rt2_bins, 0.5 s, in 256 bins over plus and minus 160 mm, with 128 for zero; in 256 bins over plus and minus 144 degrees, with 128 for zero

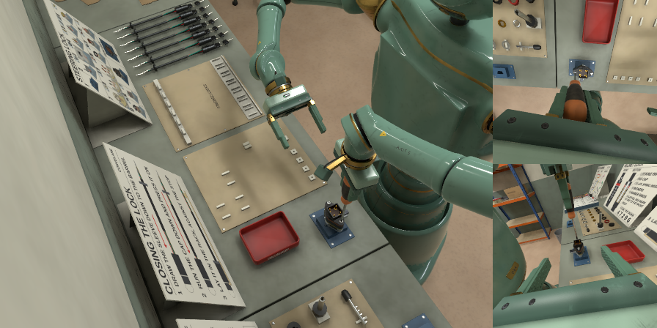R 379 -83 992, 1 93 -36, 100 -1 1, 95. L 386 118 1031, 0 0 -100, -17 -98 0, 29. Base. Camera 793 515 1919, -22 -52 -82, -89 45 -5

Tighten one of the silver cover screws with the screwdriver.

0 128 128 128 128 128 128 34 128 127 128 128 128 73 255 128 128 128
